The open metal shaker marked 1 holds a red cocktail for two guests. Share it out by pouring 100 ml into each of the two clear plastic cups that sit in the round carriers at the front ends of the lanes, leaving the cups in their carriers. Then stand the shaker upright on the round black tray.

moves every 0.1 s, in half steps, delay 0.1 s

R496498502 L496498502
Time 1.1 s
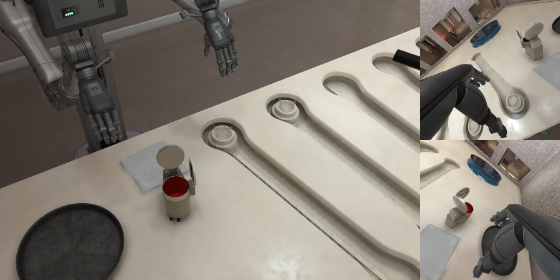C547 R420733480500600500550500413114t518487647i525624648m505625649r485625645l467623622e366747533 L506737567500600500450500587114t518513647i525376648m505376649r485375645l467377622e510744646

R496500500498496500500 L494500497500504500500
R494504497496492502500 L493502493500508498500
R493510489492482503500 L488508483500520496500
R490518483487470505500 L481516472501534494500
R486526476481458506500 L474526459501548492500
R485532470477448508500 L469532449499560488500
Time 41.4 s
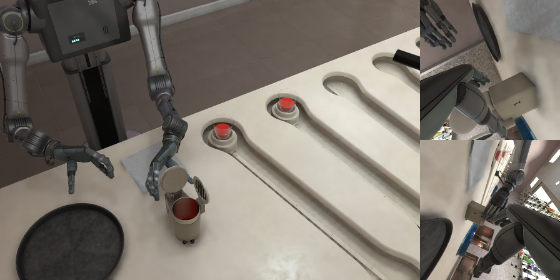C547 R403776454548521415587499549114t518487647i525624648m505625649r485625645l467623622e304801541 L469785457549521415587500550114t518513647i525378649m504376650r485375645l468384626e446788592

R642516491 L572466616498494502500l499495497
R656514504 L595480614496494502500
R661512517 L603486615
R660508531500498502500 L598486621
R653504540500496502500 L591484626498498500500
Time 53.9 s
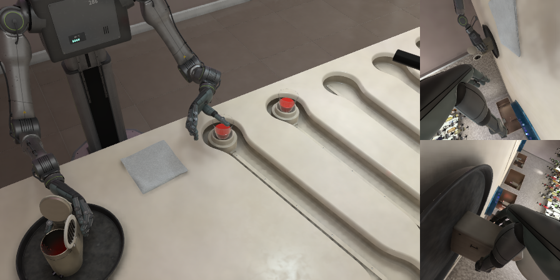C547 R385793419496523403600502497106t518495648i525619650m505619649r485619645l468616626e313798536 L502775515549521415587500550114t518513647i525378649m504375650r485375645l468381624e478800642

R489464603t500493499i500505499l499505497
R489452605
R490436597
R493426588
R496426574
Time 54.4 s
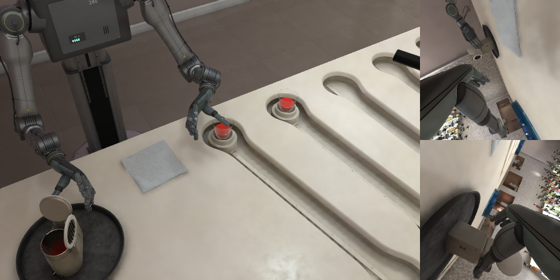C547 R383784439497523403600502497114t518487646i525624648m505624649r485625645l467620624e311805548 L502775515549521415587500550114t518513647i525378649m504375650r485375645l468381624e478800642

R498434558
R500450542
R499464528
R500478516
hold
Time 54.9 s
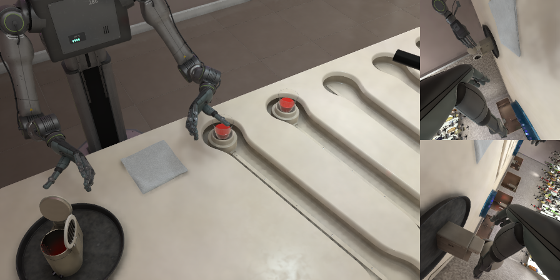C547 R383774449496523403600502497114t517487646i525624648m505624649r485625645l467620624e314806551 L502775515549521415587500550114t518513647i525378649m504375650r485375645l468381624e478800642

R500494504
hold
hold
hold
hold
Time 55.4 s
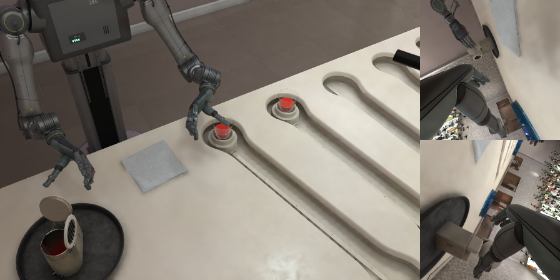C547 R383773449496523403600502497114t517487646i525624648m505624649r485625645l467620624e314806551 L502775515549521415587500550114t518513647i525378649m504375650r485375645l468381624e478800642

R500500502
hold
hold
hold
hold
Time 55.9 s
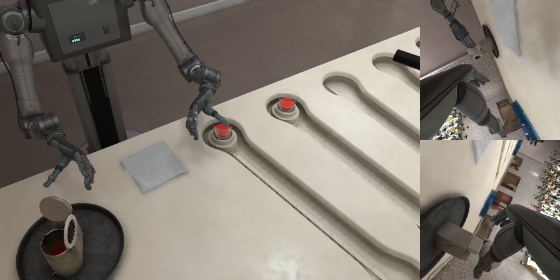C547 R384773449496523403600502497114t517487646i525624648m505624649r485625645l467620624e315806551 L502775515549521415587500550114t518513647i525378649m504375650r485375645l468381624e478800642

hold
hold
hold
hold
hold
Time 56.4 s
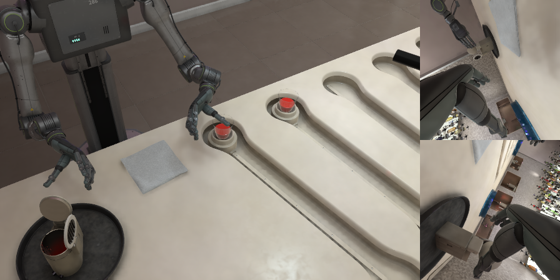C547 R384773449496523403600502497114t517487646i525624648m505624649r485625645l467620624e315806551 L502775515549521415587500550114t518513647i525378649m504375650r485375645l468381624e478800642

hold
hold
hold
hold
hold
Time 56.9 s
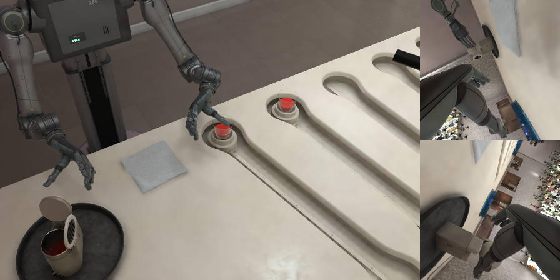C547 R384773449496523403600502497114t517487646i525624648m505624649r485625645l467620624e315806551 L502775515549521415587500550114t518513647i525378649m504375650r485375645l468381624e478800642

hold
hold
hold
hold
hold
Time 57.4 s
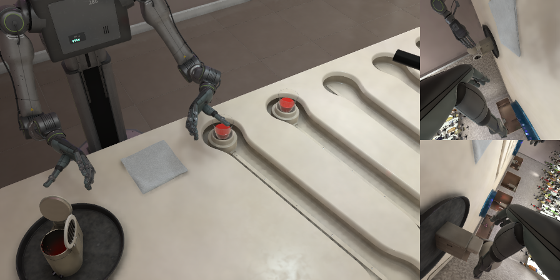C547 R384773449496523403600502497114t517487646i525624648m505624649r485625645l467620624e315806551 L502775515549521415587500550114t518513647i525378649m504375650r485375645l468381624e478800642

done
